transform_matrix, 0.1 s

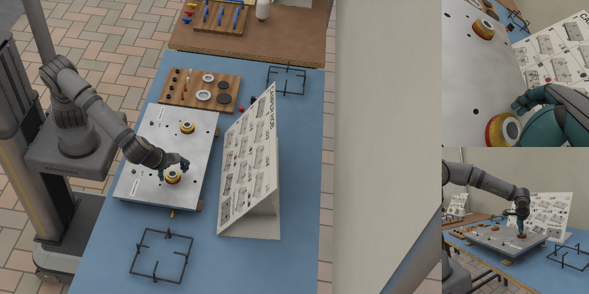R 444 -148 65, 0 0 -100, 75 67 0, 62, tips 13 2 104, 20 77 106, 6 77 106. Base. Camera 713 -1008 1229, -9 65 -76, 98 17 3
matrix: -0.667 0.745 0.001 0.444 0.745 0.667 -0.003 -0.148 -0.003 -0.001 -1.000 0.065; gripper: 0.062; thumb: 0.013 0.002 0.104; index: 0.020 0.077 0.106; middle: 0.006 0.077 0.106
base: 0.000 0.000 0.000

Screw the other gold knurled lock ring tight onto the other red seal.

matrix: -0.950 0.312 0.003 0.443 0.312 0.950 -0.002 -0.150 -0.004 -0.001 -1.000 0.066; thumb: 0.013 0.001 0.105; index: 0.020 0.077 0.105; middle: 0.006 0.077 0.105
